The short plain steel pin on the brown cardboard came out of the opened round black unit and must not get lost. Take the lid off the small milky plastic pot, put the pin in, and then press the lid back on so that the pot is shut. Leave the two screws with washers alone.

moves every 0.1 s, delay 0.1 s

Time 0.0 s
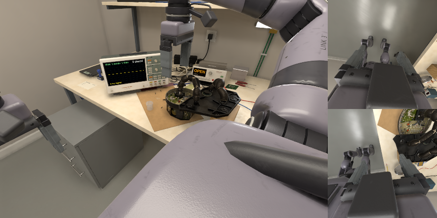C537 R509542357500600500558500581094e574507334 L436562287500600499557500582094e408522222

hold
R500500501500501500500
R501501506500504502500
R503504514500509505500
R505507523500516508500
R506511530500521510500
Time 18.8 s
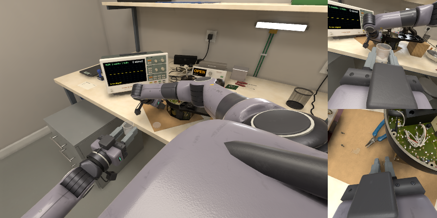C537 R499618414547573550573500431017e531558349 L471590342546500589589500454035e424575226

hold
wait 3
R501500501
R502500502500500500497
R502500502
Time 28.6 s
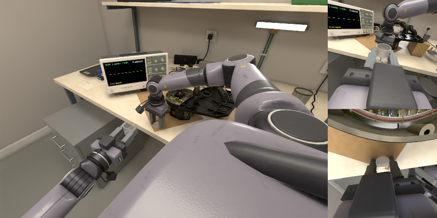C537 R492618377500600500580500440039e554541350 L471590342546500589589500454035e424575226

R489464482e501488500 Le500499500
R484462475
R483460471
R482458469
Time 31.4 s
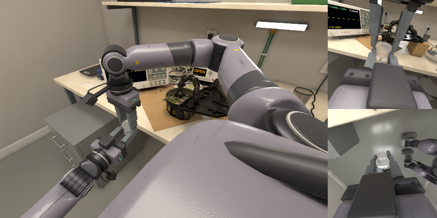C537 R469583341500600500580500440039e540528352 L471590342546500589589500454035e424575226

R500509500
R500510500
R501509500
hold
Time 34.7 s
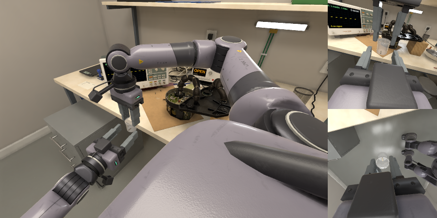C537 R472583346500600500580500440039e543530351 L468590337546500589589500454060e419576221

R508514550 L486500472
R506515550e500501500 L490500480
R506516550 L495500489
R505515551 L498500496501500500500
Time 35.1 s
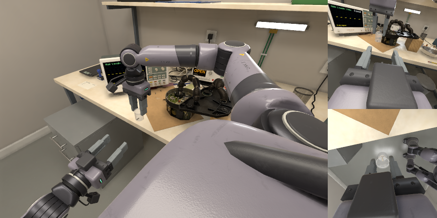C537 R476589366500600499580500440039e546532351 L462590325546500589589500454060e412579210

R505516550
R505516550
R505515549
R505515547501500499500
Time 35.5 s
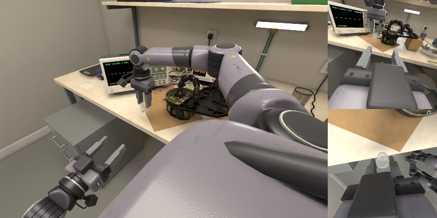C537 R478595387500600499580500440039e540534352 L462590324546499589589500454060e411579208

R503514539
R502513530
R501513521
R501513514
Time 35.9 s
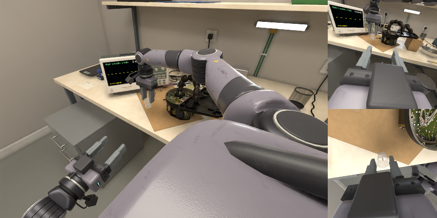C537 R481601404500600499580499440039e529538352 L462590324546499589589500454060e411579208

R500515509
R500516507
R500516505
R500514504
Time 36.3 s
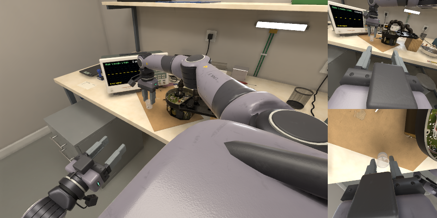C537 R481608408500600500580500440039e522542351 L462590324546499589589500454060e411579208

R500509502
hold
R500502500
hold
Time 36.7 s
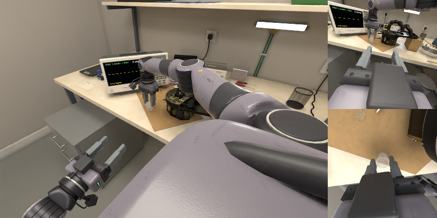C537 R481611410500600500580500440039e520544350 L462590324546499589589500454060e411579209

R500501500
hold
hold
hold
R500500500
hold
hold
hold
R500500500500500500521
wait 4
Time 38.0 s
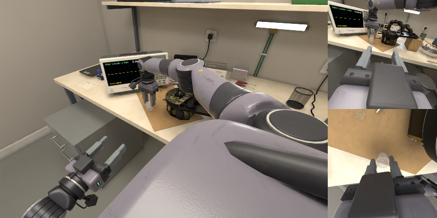C537 R481611409500600500580500440039e520544350 L462590324546499589589500454060e411579208

hold
hold
R500494500
R500483500
R500471500
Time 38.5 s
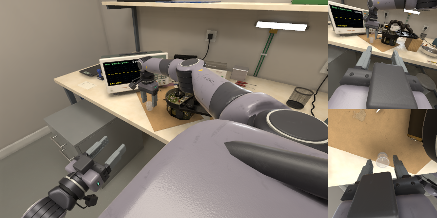C537 R481611409500600500580500440060e520544350 L462590324546499589589500454060e411579208

R500462500
R500461500
R501464501
R500472501
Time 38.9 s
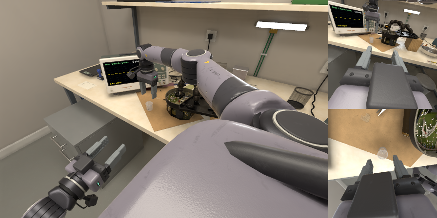C537 R481596409500600500580500440060e523537351 L462590324546499589589500454060e411579208

R500479500
R500488499
R500495500
hold
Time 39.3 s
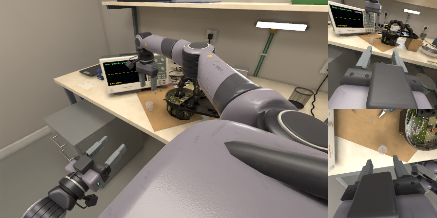C537 R481587409500600500580500440060e523533351 L462590324546499589589500454060e411579208

hold
hold
hold
hold
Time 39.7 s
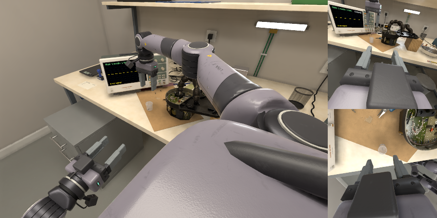C537 R481587409500600500580500440060e522533351 L462590324546499589589500454060e411579208

hold
hold
hold
hold
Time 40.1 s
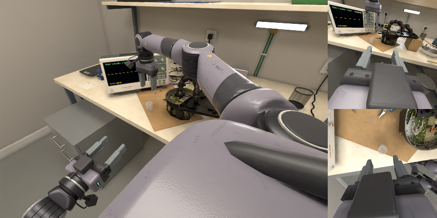C537 R481587409500600500580500440060e522533351 L462590324546499589589500454060e411579208

hold
hold
hold
hold
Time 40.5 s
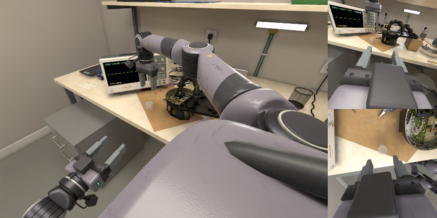C537 R481587409500600500580500440060e522533351 L462590324546499589589500454060e411579208

done
